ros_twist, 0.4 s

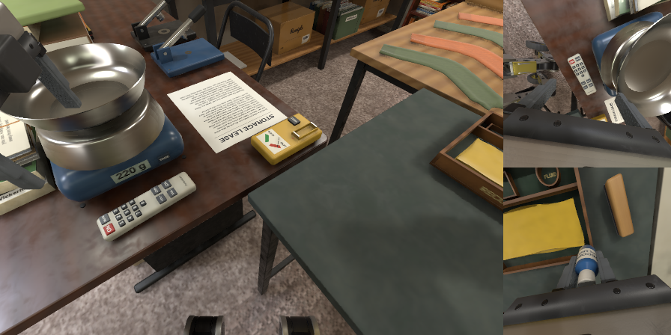R 236 -558 106, 0 0 -100, -80 -60 0, 33. L 322 240 192, 14 -1 -99, 99 2 14, 110. Base. Head 0 52. Camera 115 0 392, 62 0 -78, 0 -100 0

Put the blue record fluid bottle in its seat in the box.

right_twist: {linear: {x: -0.040, y: -0.015, z: -0.001}, angular: {x: 0.00, y: 0.01, z: -0.07}}
right_gripper: {position: 0.000}
left_twist: {linear: {x: 0.003, y: -0.003, z: 0.000}, angular: {x: 0.00, y: 0.00, z: 0.00}}
left_gripper: {position: 0.110}
cmd_vel: {linear: {x: 0.000, y: 0.000}, angular: {z: 0.056}}
head: {pan: 0.00, tilt: 0.00}
